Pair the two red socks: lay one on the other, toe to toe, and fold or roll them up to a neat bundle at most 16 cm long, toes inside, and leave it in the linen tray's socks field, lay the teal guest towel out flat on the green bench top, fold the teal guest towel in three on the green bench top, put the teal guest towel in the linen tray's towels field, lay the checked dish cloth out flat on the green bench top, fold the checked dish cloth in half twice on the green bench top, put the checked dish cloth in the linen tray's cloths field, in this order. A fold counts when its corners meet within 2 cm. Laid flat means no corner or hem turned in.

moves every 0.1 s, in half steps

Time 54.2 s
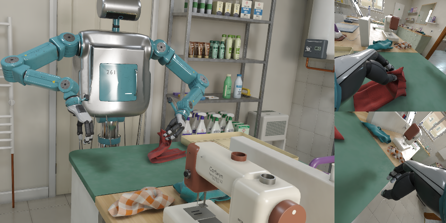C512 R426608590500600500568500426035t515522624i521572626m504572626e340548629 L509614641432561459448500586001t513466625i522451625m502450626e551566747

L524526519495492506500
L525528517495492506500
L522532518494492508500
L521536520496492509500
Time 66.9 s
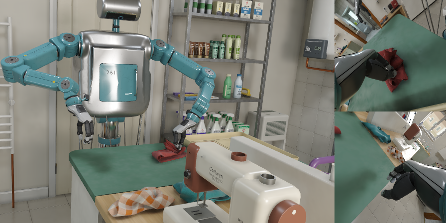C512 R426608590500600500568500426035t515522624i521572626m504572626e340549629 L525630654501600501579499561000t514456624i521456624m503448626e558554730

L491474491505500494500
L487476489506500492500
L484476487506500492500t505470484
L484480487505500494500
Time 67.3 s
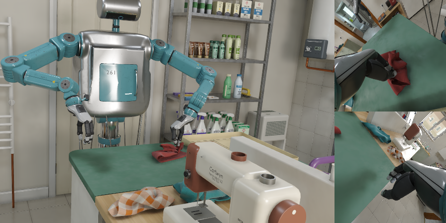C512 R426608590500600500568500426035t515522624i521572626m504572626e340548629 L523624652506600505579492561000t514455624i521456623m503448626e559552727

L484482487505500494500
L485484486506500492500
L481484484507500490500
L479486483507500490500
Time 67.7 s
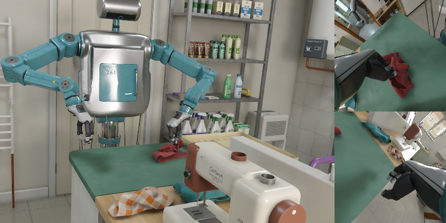C512 R426608590500600500568500426035t515522624i521572626m504572626e340549629 L520620649512599509578485560000t514455623i521456623m503448626e558551721

L478488482509500491500
L477492479509500491500
L479494480507500490500
L487496489
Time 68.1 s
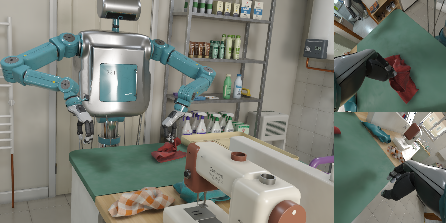C512 R426608590500600500568500426035t515522624i521572626m504572626e340549629 L515618645519597515577476559000t514455623i521456623m503448627e555551713

L497498496
hold
hold
hold
hold
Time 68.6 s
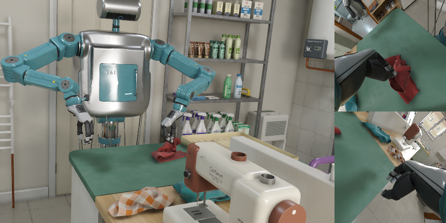C512 R426608590500600500568500426035t515522624i521572626m504572626e340549629 L515618645520597515577475559000t514455623i521456623m503448627e555551712

hold
hold
L509504509496500504500
L519506516490500511500e513494536
L524508519489500513500
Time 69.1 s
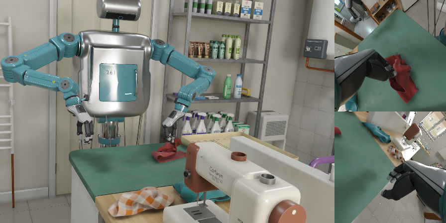C512 R426608589500600500568500426035t515522624i521572626m504572626e340548629 L517619646516598512577480560000t514455623i521456623m503448627e556551716

L524510519491502513500
L521512520491502513500
L521512517489500513500
L520514519489500513500
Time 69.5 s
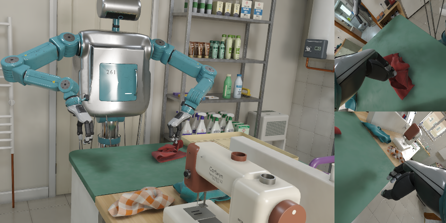C512 R426608589500600500568500426035t515522624i521572626m504572626e340548629 L521621650507600505579492560000t514455623i521456623m503448627e559551725

L522516518489500513500
L523518516489500513500
L520520514491500513500
L520522514492500512500
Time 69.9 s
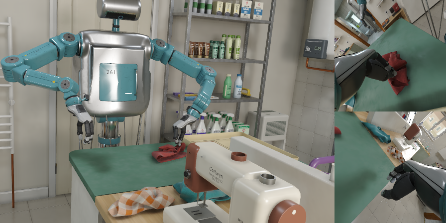C512 R426608590500600500568500426035t515521624i521572626m504572626e340548629 L525625653497600498580504560000t514455623i521456623m503448627e559552732

L518522513492500512500
L515520514493500510500
L513520513494500508500
L513520513494500508500
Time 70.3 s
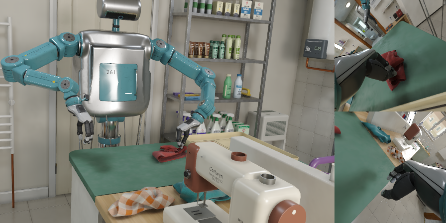C512 R426608590500600500568500426035t515521624i521572626m504572626e340548629 L528629656489599492579513560000t514455623i521456623m503448627e558555736

L513518513495500506500
L510512507496500503500
hold
hold
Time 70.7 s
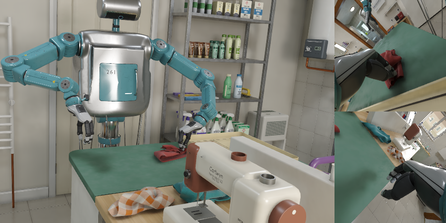C512 R426608590500600500568500426035t515522624i521572626m504572626e340548629 L530632657486599489579517559000t514455623i521456623m503448627e557557737

hold
hold
Lt504478489i498509495m501509494
Lt502499498i500493501m501496498
Lt502518501i501478502m501484499
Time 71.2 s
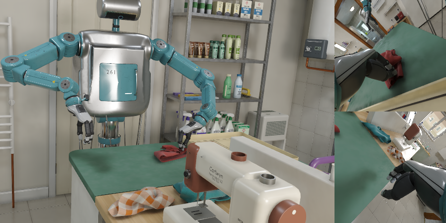C512 R426608590500600500568500426035t515522624i521572626m504572626e340548629 L530632657486599490579517559000t514453622i522453624m503444626e557557737

Lt501524502i500473503m501486499
Lt502528502i500482501m501484499
Lt500514501i499489500m500492500
Lt500505500m500496500
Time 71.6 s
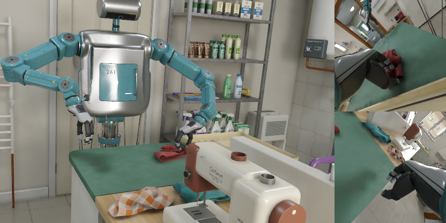C512 R426608590500600500568500426035t515521624i521572626m504572626e340548629 L530632657486599490579517559035t515480624i522431625m504428625e557557737

Lt500499500
hold
hold
hold
L500480500500494500500
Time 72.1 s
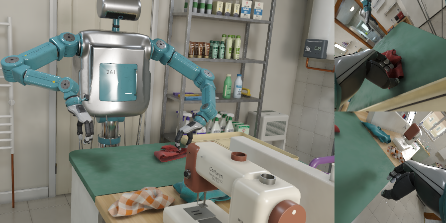C512 R426608590500600500568500426035t515521624i521572626m504572626e340548629 L530632657486599490578517560035t515478624i521428625m504428625e557557737

L501462498503488499500
L501456498504488497500
L500462500504486497500
L498468499504480496500
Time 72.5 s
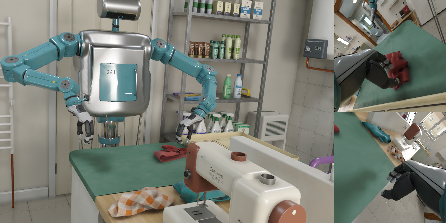C512 R426608590500600500568500426035t515521624i521572626m504572626e340548629 L531624657489599490573514567035t515478624i521428625m504428625e560551740

L495470497506472496500e514466512
L493472496506468496500
L492474498506468496500
L488476496508468497500
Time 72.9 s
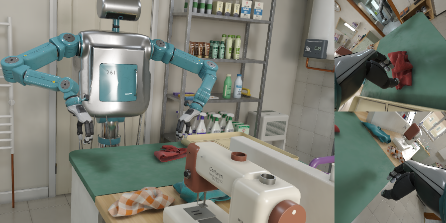C512 R426608590500600500568500426035t515522624i521572626m504572626e340549629 L529617656495600494555508583035t515478624i521428625m504428625e562545743

L487478496508466497500
L485480495506466496500
L486482493506468496500
L484486492506468496500
